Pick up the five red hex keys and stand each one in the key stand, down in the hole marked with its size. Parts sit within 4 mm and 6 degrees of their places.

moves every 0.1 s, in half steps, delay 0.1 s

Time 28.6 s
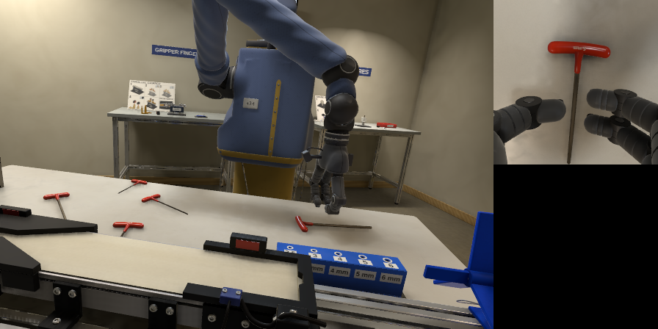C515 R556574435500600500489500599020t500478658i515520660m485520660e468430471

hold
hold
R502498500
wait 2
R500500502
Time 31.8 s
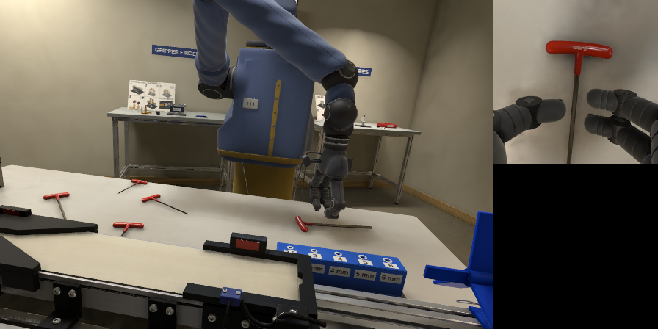C515 R556577436500600500489500599020t500478658i515521660m485520660e469431470

R502498502
hold
hold
R502500502
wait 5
R502502500
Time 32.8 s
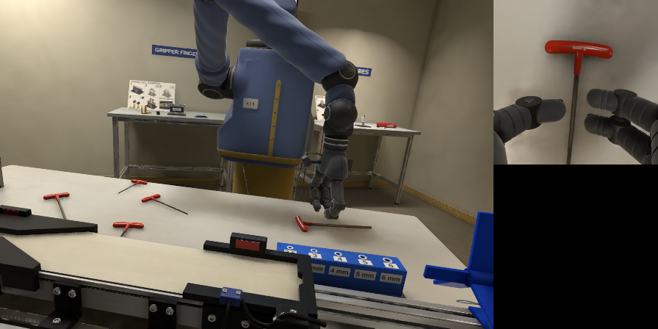C515 R556577436500600500489500599020t500478658i515521660m485520660e469431470

R502506500
R500512500
R500514502500502500500
R502516502
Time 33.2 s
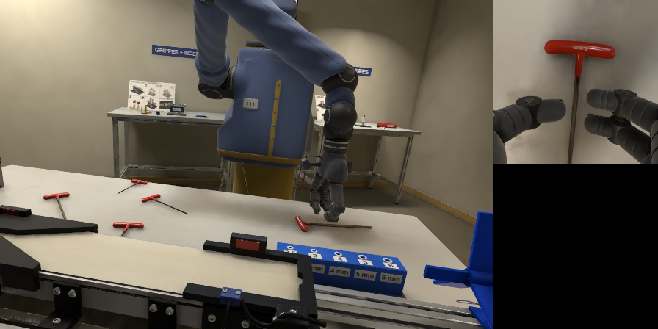C515 R556579435500600500489500599020t500478658i515521660m485520660e469433470

R502516502
R500516500
R500514500
R500510500500502500500
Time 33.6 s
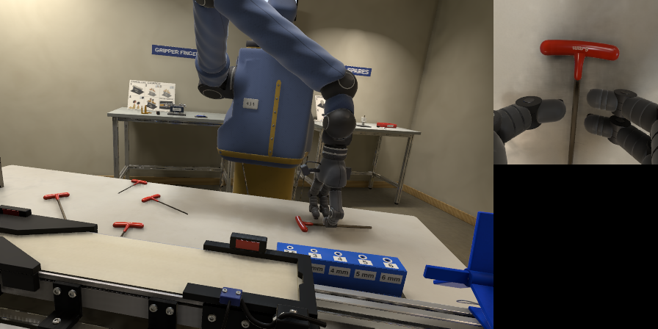C515 R556583435500600500490500599020t500478658i515521660m485520660e470436468

R500508502
R500504502
hold
hold
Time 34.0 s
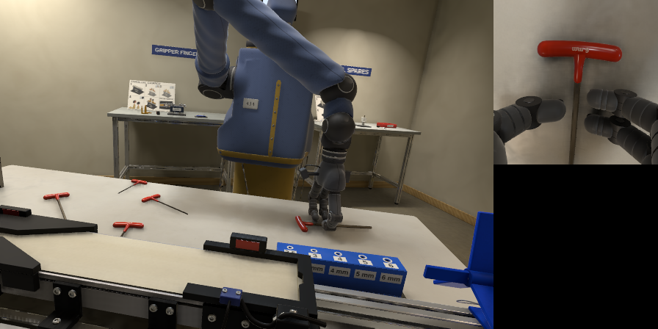C515 R556585435500600500491500600020t500478658i515521660m485520660e470437467

R502500502
hold
R502502502
R502502502
hold
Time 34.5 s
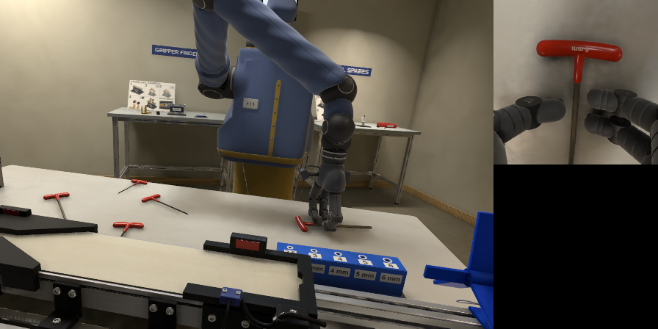C515 R556586436500600500491500600020t500478658i515521660m485520660e470438467

hold
hold
R502500502
R502502500
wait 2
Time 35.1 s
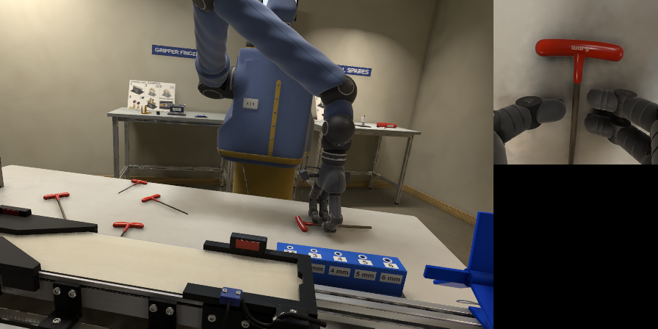C515 R556586435500600500491500600020t500478658i515521660m485520660e470438467

R500498502
hold
Rt500504500i500496500m500496500
Rt500505500i500495500m500495500
Rt500505500m500495500
Rt500504500i500495500m500495500
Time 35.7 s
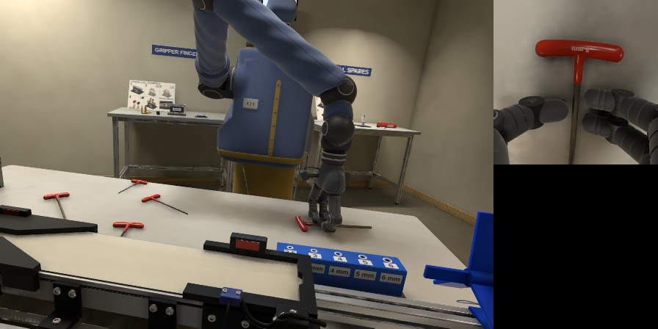C515 R556586435500600500491500600013t500482658i515517660m485517660e470438467

Rt500503500i500495500m500495500
Rt500503500i500495500m500495500
Rt500503500i500495500m500495500
Rt500504500i500495500m500495500
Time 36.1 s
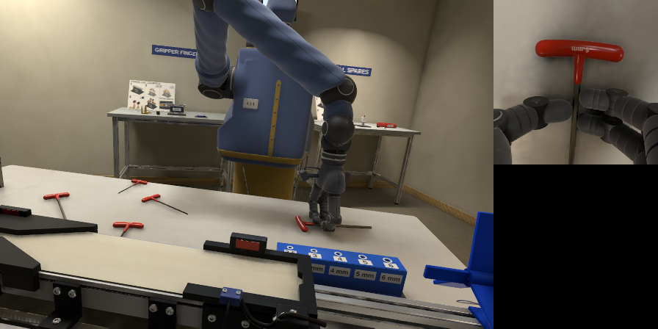C515 R556586435500600500491500600004t500485659i515512660m485512660e470438467

Rt500504500i500495500m500495500
Rt500500499i500500499m500499499
Rt500502498i500499498m500498498
hold
Rt500504498i500497499m500497499
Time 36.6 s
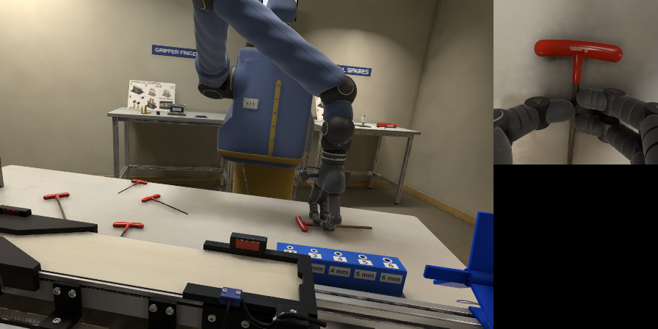C515 R556586435500600500491500600001t500486658i515510660m485509660e470438467

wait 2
R502494500
R502488500
R502482500e501488504
R500480502
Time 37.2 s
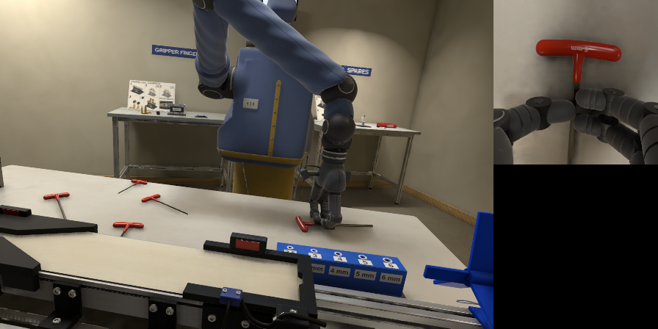C515 R556585435500600500491500600000t500488658i515509660m485508660e470438467

R500478502t500504498i500497498m500497498
R502478500
R502478500i500496498m500496498
R502480502
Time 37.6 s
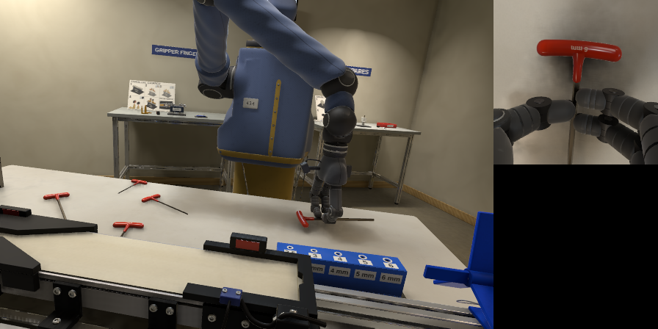C515 R556581435500600500491500600000t500488658i515509660m485508660e470434469

R500486502
hold
hold
R502498502
R502496502
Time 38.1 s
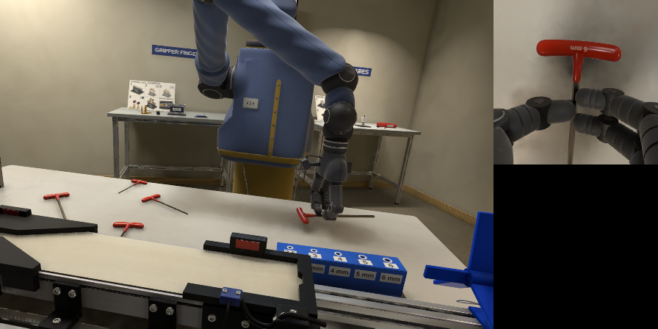C515 R556579435500600500491500600000t500488658i515509660m485508660e469433469

R500490498496496501500
R499484494492492500500
R499480494490490500500
R497478493490490500500
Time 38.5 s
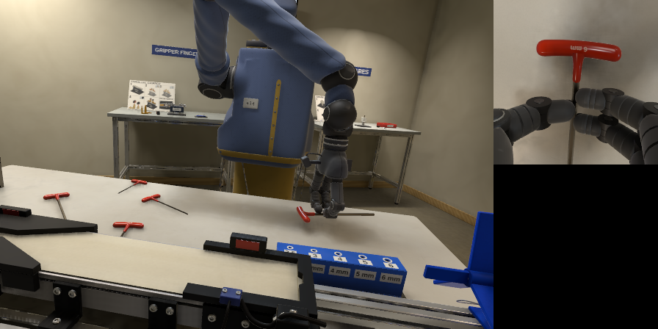C515 R556577434500600497487503599000t500488658i515509660m485508660e469431470

R498478491487490501500
R498480489485488501500
R498478489485486501500
R497476487485484501500e499474516
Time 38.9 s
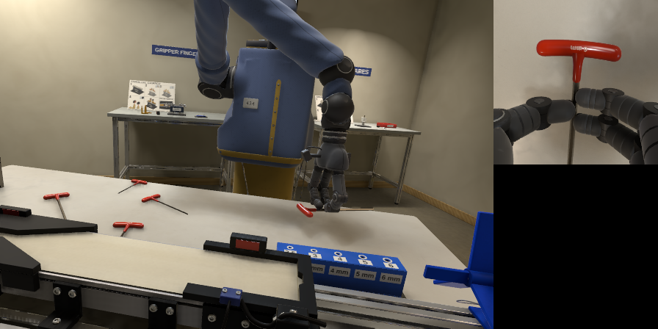C515 R555573432501599487478513597000t500488658i515509660m485508660e469426473

R495476487484484500500e498472518
R495474487482484500500
R495474485482482500500
R496474483482480500500
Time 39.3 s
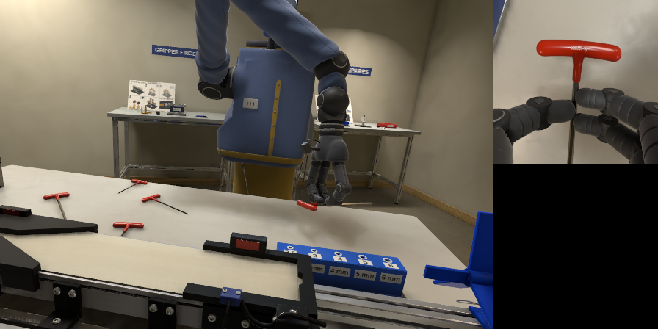C515 R554568428503597475467524591000t500488658i515509660m485508660e469420477

R496474483480480500500
R494472482478480499500
R494470482477480501500
R496472483477478501500
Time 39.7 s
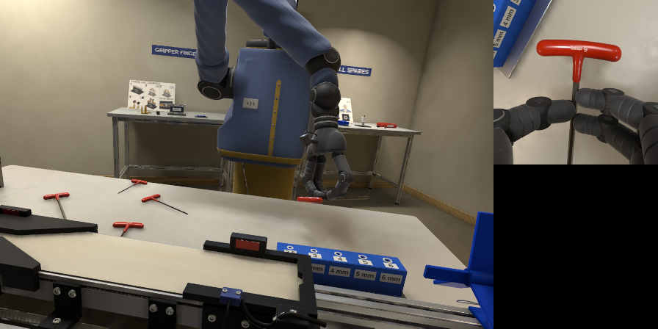C515 R553562423508592462453537580000t500488658i515509660m485508660e466414481

R494472480477478501500e482480515
R493472478476478499500e477482513
R493472478476476499500
R493472478475476501500
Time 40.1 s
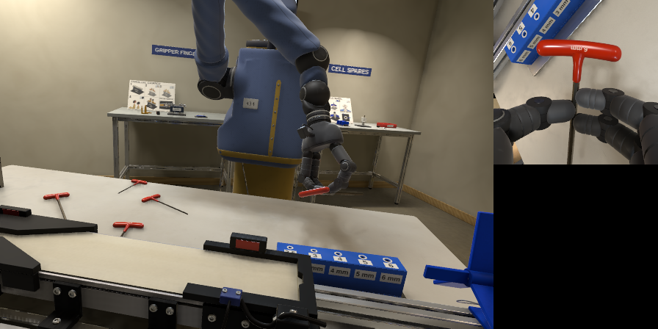C515 R552556418515584448441550563000t500488658i515509660m485508660e463409484

R491472477475476501500
R491474477473474500500
R493476476473474500500
R493476476474474498500e449510497
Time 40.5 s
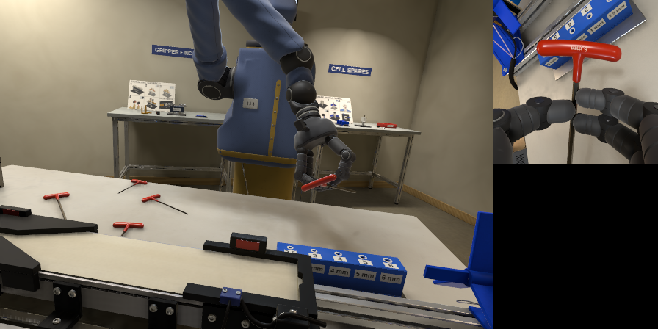C515 R550551413526573437430559541000t500488658i515509660m485508660e455408486

R493474476474474498500e430522491
R491474475473474500500e400550478
R492476474473474500500e385568473
R492476474474472498500e378582475
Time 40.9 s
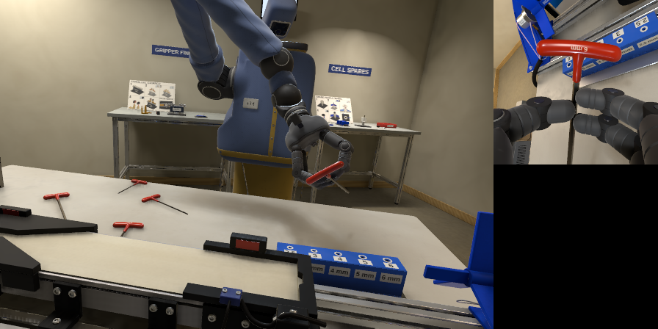C515 R548545407538561430425564515000t500488658i515509660m485508660e441412484

R493474476472472498500e377588481
R493476476472472498500e378598485
R493478476474474498500e395588491
R493478474474474498500e405590495
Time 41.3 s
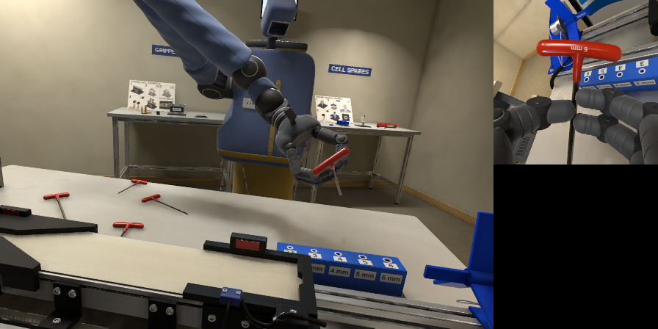C515 R546540401553546429425564486000t500488658i515509660m485508660e416429480

R495476474472472498500e411596497
R493478474472472498500e424584500
R492478472474472498500e442568502
R493480474474472498500e446574502
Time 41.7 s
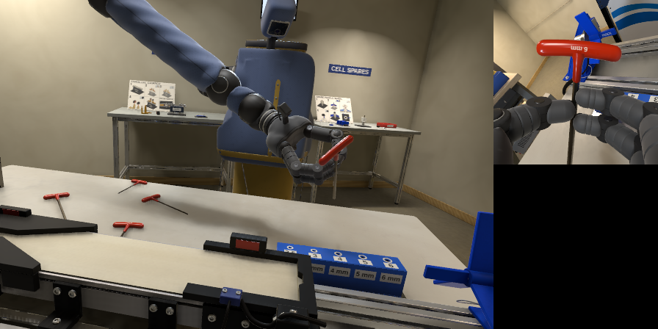C515 R545535394566533433430559460000t500488658i515509660m485508660e400445480

R495482474474474498500e447584500
R495482474474474498500e459574499
R495482474474474498500e478550497
R495482476476474499500
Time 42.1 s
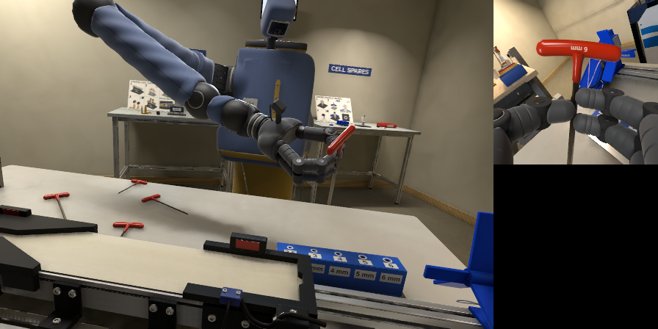C515 R543531389578521441439549437000t500488658i515509660m485508660e390458481

R497484477478476499500
R495486476478478499500
R495486476478478499500
R495488478478478499500
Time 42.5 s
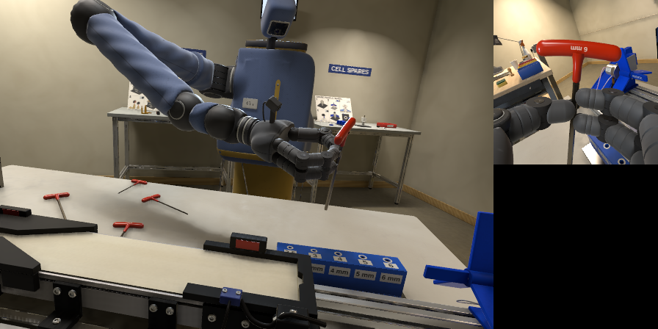C515 R542528383587512453452537420000t500488658i515509660m485508660e389464480

R496488481480480500500
R498488481480480500500
R498488481482480500500
R498492481482482500500
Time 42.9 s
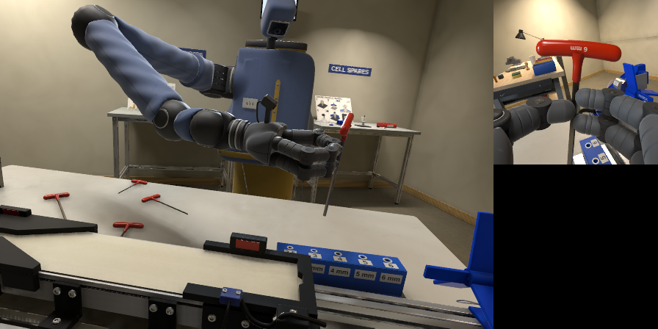C515 R541526379594506466466523409000t500488658i515509660m485508660e390468478

R498490481484484498500
R498492483484486498500
R499494485486486499500
R499494485486486499500
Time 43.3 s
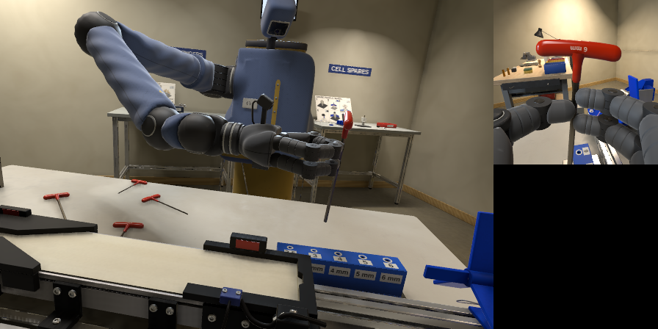C515 R540525375597502477477512403000t500488658i515509660m485508660e394473475

R499494487488488499500
R498498489489490502500
R500498492490490500500
R500498492492492500500
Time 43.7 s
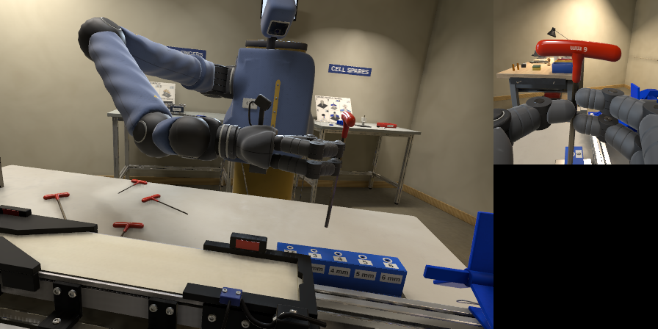C515 R539524373599501486486503401000t500488658i515509660m485508660e397476472

Re512512490
R500496500498498500500
R503498503
hold
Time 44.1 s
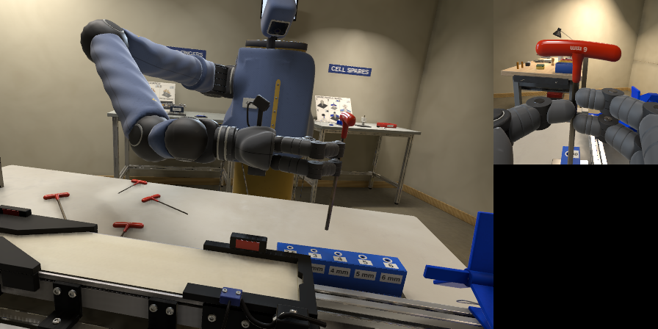C515 R539524372599500489489500401000t500488658i515509660m485508660e400478471

hold
hold
R504496501i500495497
hold
R504496501
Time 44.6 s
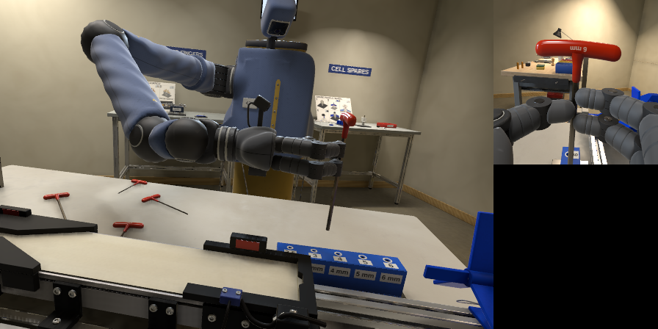C515 R539524371599500489489500401000t500488658i515509660m485508660e400478470

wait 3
R510500500
R520504500
R531508501
R535508500
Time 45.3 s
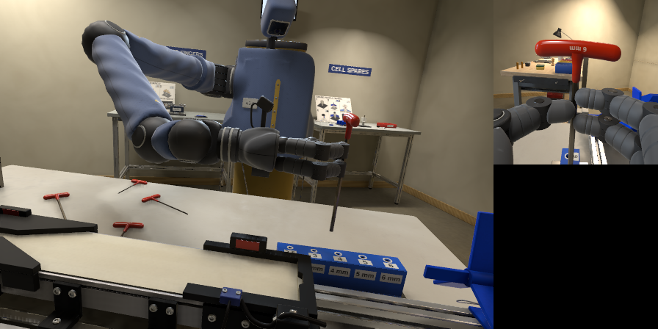C515 R541525371599500489489500401000t500488658i515508660m485508660e401479470

R539510498
R545512500
R549514501
R547514500498502500500
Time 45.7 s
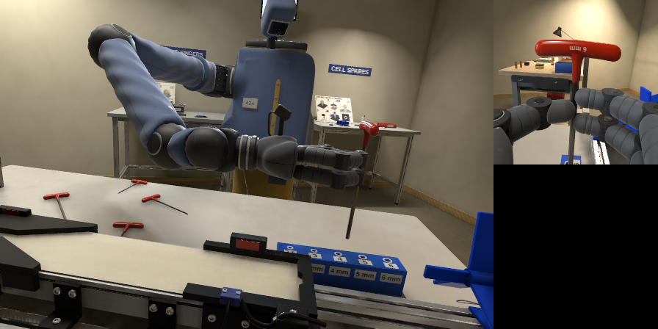C515 R549528371599500489489500401000t500488658i515508660m485508660e407481467

R547514500
R543512499
R541510499
R538510502
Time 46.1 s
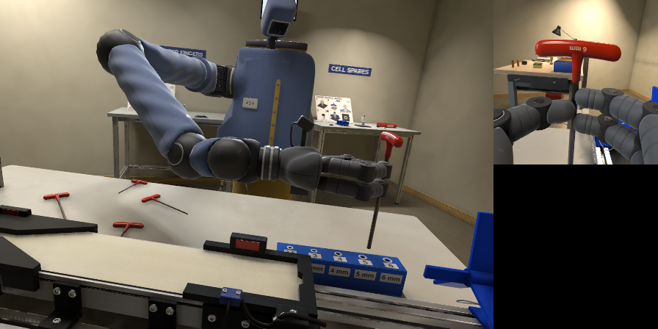C515 R559531370599500489489499401000t500488658i515508660m485508660e414484464

R530508503
R522504501
R512502501
R506500501
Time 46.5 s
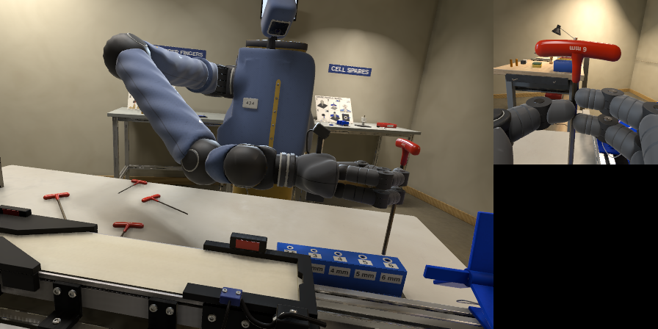C515 R566533370599499489489499401000t500488658i515508660m485508660e418486462

hold
hold
R504500501
R504502501
R506504501
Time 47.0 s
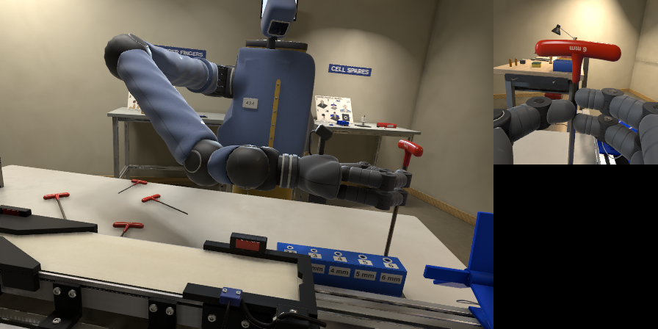C515 R566534370599500489489499401000t500488658i515508660m485508660e419487462

R506504501e511508496
R508502502
R508498502
hold
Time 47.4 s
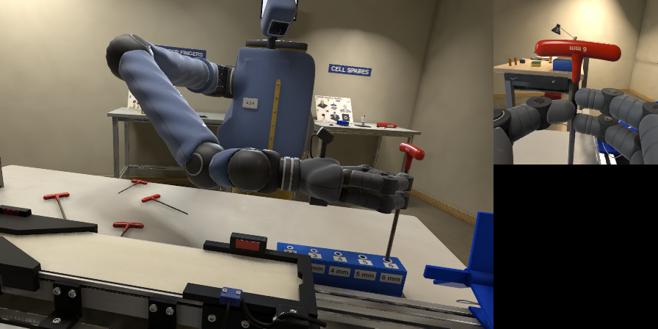C515 R567535370599500489489499401000t500488658i515508660m485508660e420487461

hold
R503500503
hold
R503502503
hold
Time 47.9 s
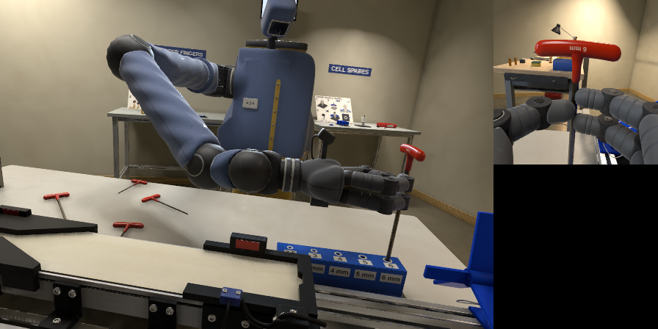C515 R567535370599500489489499401000t500488658i515508660m485508660e420487461

R502502502
R502504502
R502506500
R504506501
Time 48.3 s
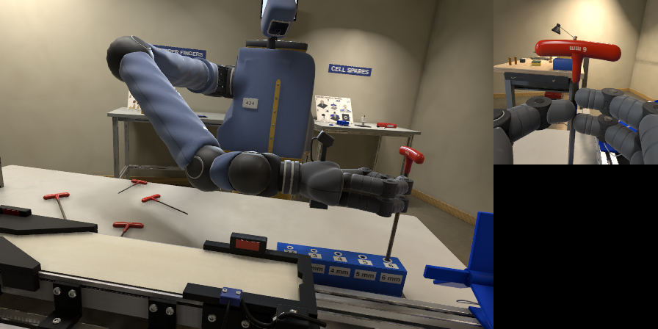C515 R567537370599500489489499401000t500488658i515508660m485508660e420488461

hold
hold
hold
R502500502
R502504502
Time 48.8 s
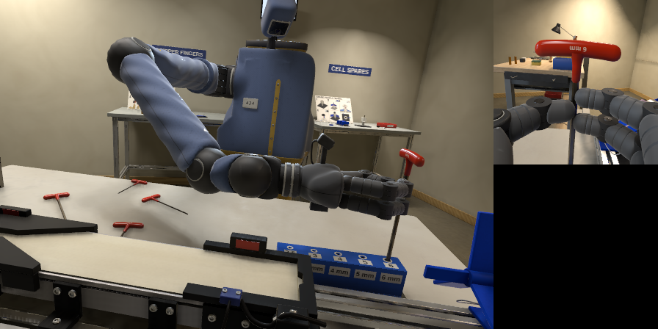C515 R568537370599499489489499401000t500488658i515508660m485508660e421489461

R502508502
R502508500
R500510500
R500512502
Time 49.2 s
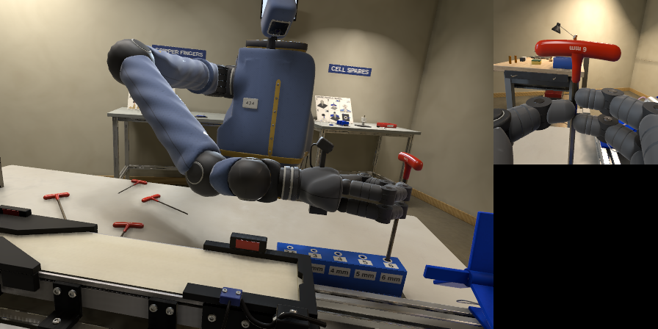C515 R567539370599500489489499401000t500488658i515508660m485508660e421490461

R502514502
R504516501
R504516501
R502514502
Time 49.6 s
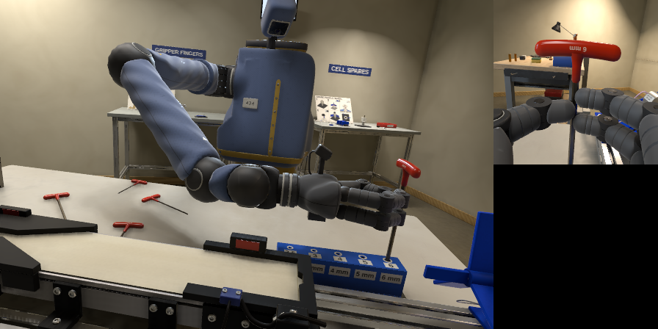C515 R567543370599499489489499401000t500488658i515508660m485508660e421492461

R502510502
R502508502
R502508502
R502506500
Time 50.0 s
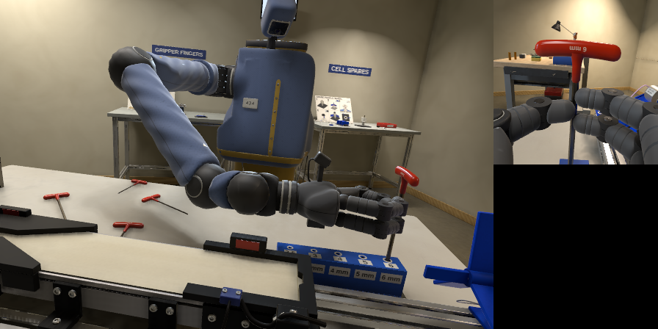C515 R567546370599499489489499401000t500488658i515508660m485508660e422495460

hold
hold
R502498502
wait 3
R503500503
R503502503
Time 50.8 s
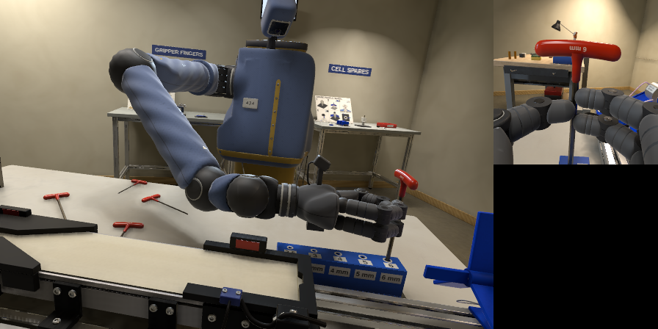C515 R567547370599500489489499401000t500488658i515508660m485508660e422495460

R502504502
R500506500
R502506502
R503506503
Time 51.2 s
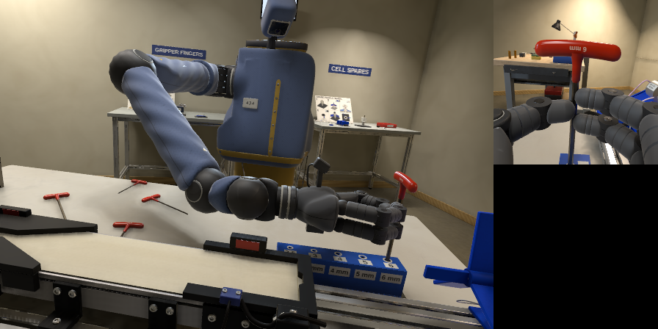C515 R567548370599500489489499401000t500488658i515508660m485508660e422496460

R503506503
hold
R502506500
hold
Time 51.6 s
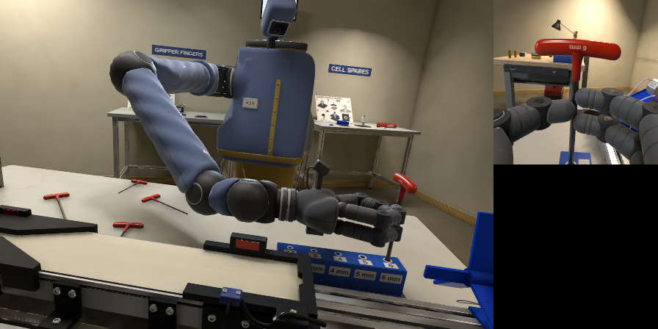C515 R567549370599499489489499401000t500488658i515508660m485508660e422497460

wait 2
Rt500503499i500497498m500497499
Rt500501500i500499500m500499500
Rt500499500i500501500m500501500
R502500502t500498500i500502500m500502500
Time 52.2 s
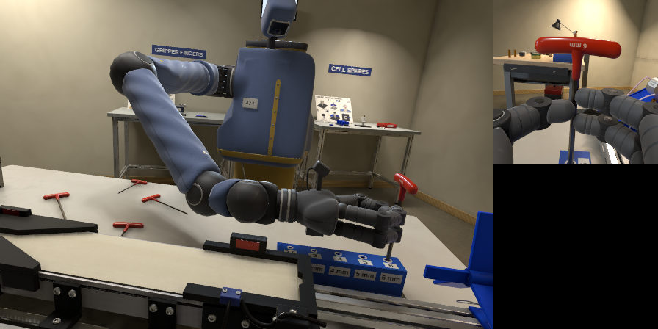C515 R567550370599500489489499401000t500487659i515509660m485508660e423497460

Rt500496500i500504500m500504500
Rt500494500i500507500m500507500
Rt500492500i500510500m500511500
hold
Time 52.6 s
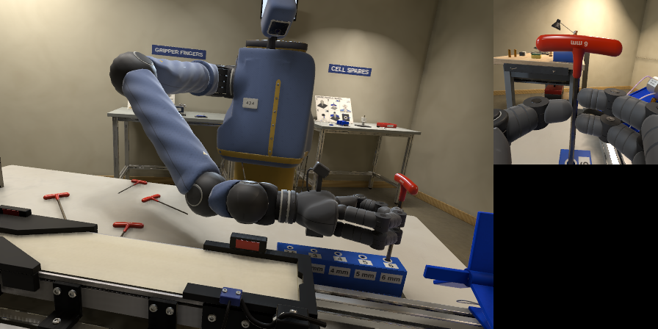C515 R567550370599500489489500401006t500484659i515512660m485512660e422497460

hold
hold
Ri500501500
hold
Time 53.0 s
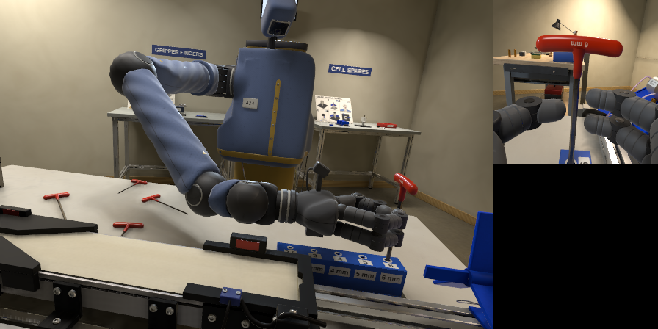C515 R567550370599500489489499401020t500478659i515520660m485520660e422497460

hold
hold
hold
hold
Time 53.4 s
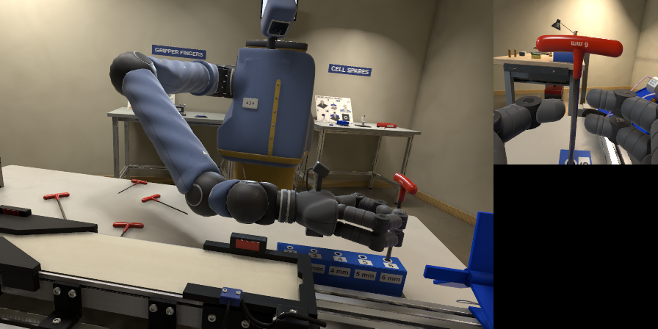C515 R567550370599500489489499401021t500478659i515520660m485521660e422497460

R502496502
R489490502
R477486503
R464482506
R459480507
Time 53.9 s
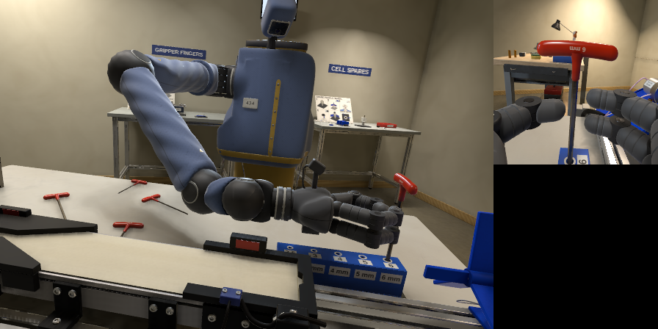C515 R564548370599500488488499401021t500478659i515520660m485521660e420496461

R454478506
R456478507
R461480508
R470484506
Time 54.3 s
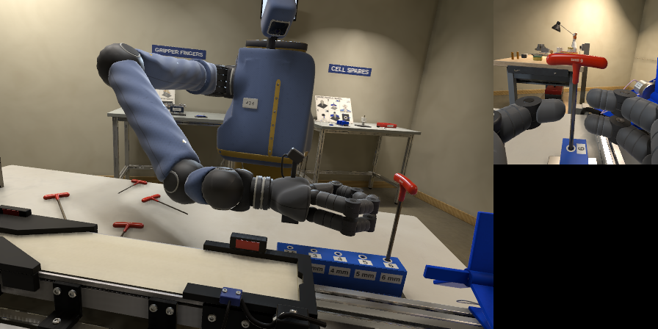C515 R554544371599500488488499401021t500478659i515520660m485521660e412492464

R485492505
hold
hold
R504496501
